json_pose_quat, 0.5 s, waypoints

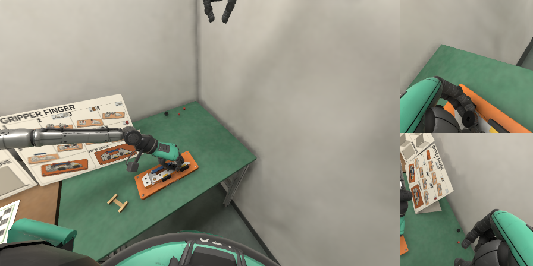R 498 42 532, 0 0 -100, 26 97 0, 7, tips 16 31 125, 15 63 125, 6 43 74, -10 41 66, -21 39 59. L 353 180 57, 0 1 -100, -27 96 1, 20, tips 16 -29 124, 24 -64 126, 6 -65 125, -10 -41 62, -21 -40 57. Base. Camera 93 14 567, 68 12 -73, 17 -99 -1
{"right": {"position": [0.498, 0.042, 0.532], "rotation": [0.000, -0.130, -0.992, 0.000], "gripper": 0.007, "thumb": [0.016, 0.031, 0.125], "index": [0.015, 0.063, 0.125], "middle": [0.006, 0.043, 0.074], "ring": [-0.010, 0.041, 0.066], "little": [-0.021, 0.039, 0.059]}, "left": {"position": [0.353, 0.180, 0.057], "rotation": [0.003, -0.138, 0.990, 0.004], "gripper": 0.020, "thumb": [0.016, -0.029, 0.124], "index": [0.024, -0.064, 0.126], "middle": [0.006, -0.065, 0.125], "ring": [-0.010, -0.041, 0.062], "little": [-0.021, -0.040, 0.057]}, "base": [0.000, 0.000, 0.000]}

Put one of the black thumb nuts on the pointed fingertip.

{"right": {"ring": [-0.010, 0.041, 0.065]}, "left": {"position": [0.353, 0.179, 0.056], "rotation": [0.001, 0.387, 0.922, 0.001], "gripper": 0.005, "thumb": [0.015, -0.034, 0.123], "index": [0.023, -0.060, 0.125], "middle": [0.007, -0.062, 0.125], "ring": [-0.010, -0.041, 0.061], "little": [-0.021, -0.040, 0.056]}}
